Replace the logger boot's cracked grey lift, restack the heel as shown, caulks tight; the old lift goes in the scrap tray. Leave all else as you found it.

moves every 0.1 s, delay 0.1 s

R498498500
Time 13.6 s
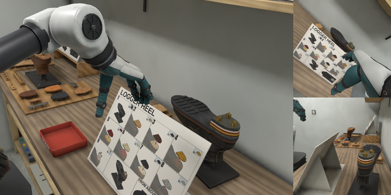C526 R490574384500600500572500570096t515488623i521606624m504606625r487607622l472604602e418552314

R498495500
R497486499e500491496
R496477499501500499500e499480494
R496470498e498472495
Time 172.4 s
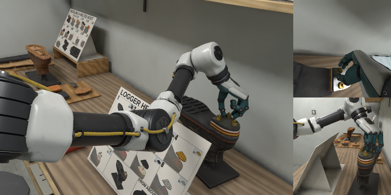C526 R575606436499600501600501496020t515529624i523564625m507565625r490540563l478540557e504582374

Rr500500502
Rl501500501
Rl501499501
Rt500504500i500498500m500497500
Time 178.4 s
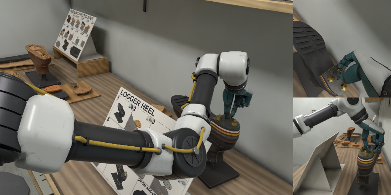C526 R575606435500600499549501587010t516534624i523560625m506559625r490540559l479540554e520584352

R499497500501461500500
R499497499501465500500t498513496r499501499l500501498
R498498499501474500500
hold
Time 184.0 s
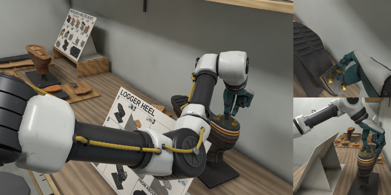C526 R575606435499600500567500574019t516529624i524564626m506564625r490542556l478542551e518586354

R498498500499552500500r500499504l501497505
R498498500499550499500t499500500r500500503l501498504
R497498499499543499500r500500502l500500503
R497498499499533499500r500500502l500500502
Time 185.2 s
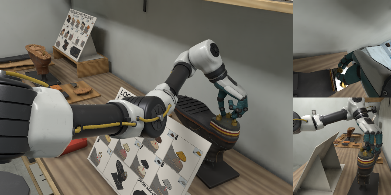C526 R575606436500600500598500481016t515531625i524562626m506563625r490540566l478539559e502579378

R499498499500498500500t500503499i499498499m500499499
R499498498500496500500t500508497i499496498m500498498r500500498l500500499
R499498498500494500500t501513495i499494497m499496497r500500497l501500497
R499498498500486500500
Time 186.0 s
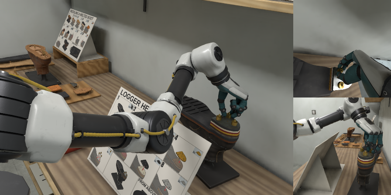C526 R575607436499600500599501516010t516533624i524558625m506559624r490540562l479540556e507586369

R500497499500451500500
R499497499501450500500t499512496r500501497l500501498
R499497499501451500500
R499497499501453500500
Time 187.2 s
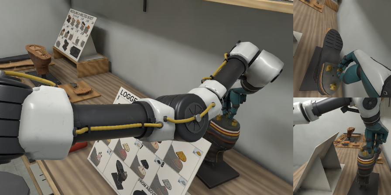C526 R575606436499600500485500599010t517533624i524559625m506559624r490542556l478542551e520569363

R499498499500511499500t498506498i500497499m500499499
R499498499500521499500t500499500i500501500m500501500r500499500
R499497499501530500500t500498500i500503500m500502500r500499500
R499497499501536500500t501496500i500505500m500504500
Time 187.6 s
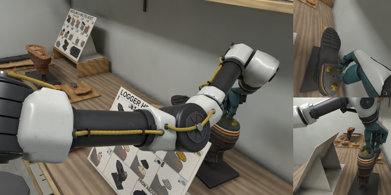C526 R575606436500600499498501600011t516533624i524559625m506560624r490542556l478542551e521574358

R498498499500540500500m500503500
R497498500500545500500
R497499500500550500500t499499500m500501500r500500503l500498504
R498499499500552500500r500499503l500499503
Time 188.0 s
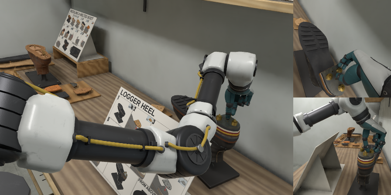C526 R575606435499600500551501586019t517529624i524564625m506563624r490542556l478542551e520584352

R498499499500552500500i499501500m500502501r500499507l501498506
R498498499499551500500t499500500r500500504l501500503
R498498499499549500500r500500503l500500503
R497498499499544499500r500500502l500500502
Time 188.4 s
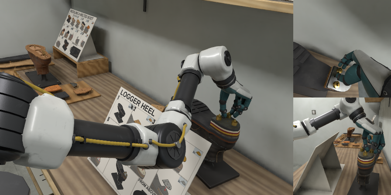C526 R575606435499600501595501530021t516529624i524564625m506565625r490541562l479540556e510587365

R497498499499535499500r500500502
R497498499499520500500r500500502
R498497498499507500500r500500502l501500501
hold
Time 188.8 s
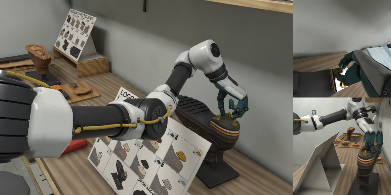C526 R575606436500600501598500482021t515529624i523565625m506565625r490541564l478540558e502579378

R498498498
hold
hold
R498498499500499500500t500505500i500496500m500495500
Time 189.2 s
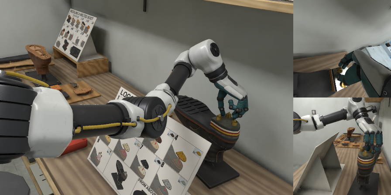C526 R575606436500600500598500481021t515529624i523565625m506565625r490541566l479540559e502579378

R499498499500498500500
R499499498500498500500t500505500i500496500m500495500
R499498498500497500500i500496500m500496500
R499498499500496500500t500501500i500498501m500499500
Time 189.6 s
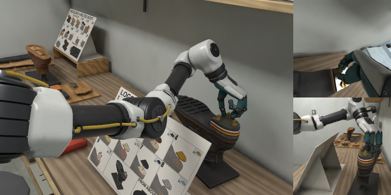C526 R575606436500600500599500483013t515532625i523561625m506560626r490541566l479540559e502579378

R500498499500492500500t500506498i500499499m500498498
R499498499500483500500t501511496i499497498m500496497r500500497l500500498
R499498498500473500500t501514495i499496498m500495497
R500498498501463500500r500500497l500500497
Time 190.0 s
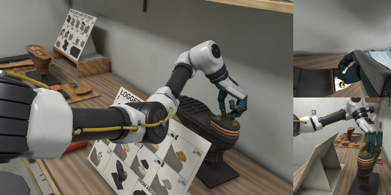C526 R575606436499600500600501496011t516533624i523560625m506559625r490541565l479540559e503582375

R500498498501455500500r500500497
R500498498501451500500l501501498
R500498499500451500500t499512497r500500497l501501498
R500498499500450500500
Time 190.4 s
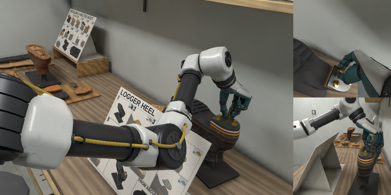C526 R575607435500600500586501552010t517534624i523560625m506559624r490541561l479540556e513588360

R499498499501451500500m500496499r500501497l500500498
R499498499501454500500
R500498500501457501500i499495498r500501497l500500498
R500498500501461501500
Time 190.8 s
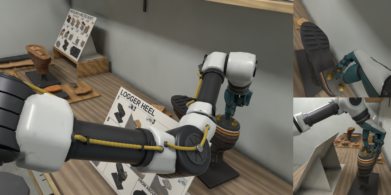C526 R575606435500600499534501594010t516534624i523560625m506559625r490541558l479541553e521581352

R500498500501466500500
R499498500501475500500t498512496r499501499l500501499
R498498500501487500500
hold
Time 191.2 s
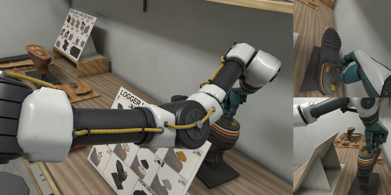C526 R575606435499600500488500599010t517534624i523560625m506558625r490542556l479541552e521571361

R498498499500499499500
hold
R498498500500501500500t497509497i500496499m500497499
R499498499500511500500t499504499i500499500m500499500
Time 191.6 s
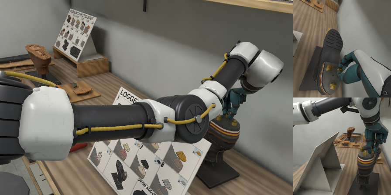C526 R575606435500600500484500599010t517534624i523560625m506559625r490542556l478542551e520569362

R499498499500521500500t500499500i500501500m500501500
R498498499500530500500t500497500i500503500m500503500
R498499499500537500500t501497500i500504500m500504500
R497499500501541500500m500503500
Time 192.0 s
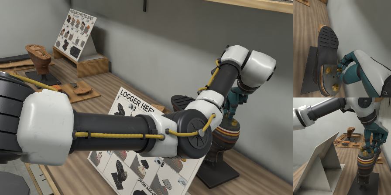C526 R575606435500600499509501600014t516532625i524561625m506560625r490542556l478542551e522577355

R497498500501545500500t500498500i499500500m500503500r500499502l500499501
R498498499500549500500i500499500r500500503
R498498499499551500500t499499500i500500501r500499504l501498505
R498498500499552500500i501501500r500499507l500500504
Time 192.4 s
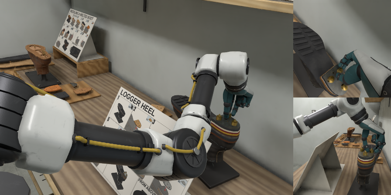C526 R575606435499600500566500575019t517529624i523563625m506564625r490542558l478541552e518586353

R499498500499552500500t499500500i500501500l500499503
R499498499499550499500r500499505l500500502
R498498499499544499500t499500500r500500502
R497498499499534499500l501500502
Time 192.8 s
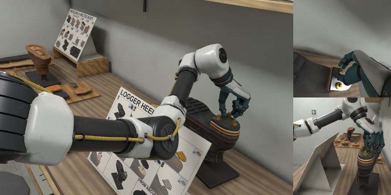C526 R575606436499600501599501513020t516529625i524564625m506564625r490540565l478540556e506585370

R497498498499519500500
R498498498
R499498498500501500500l500500501
hold
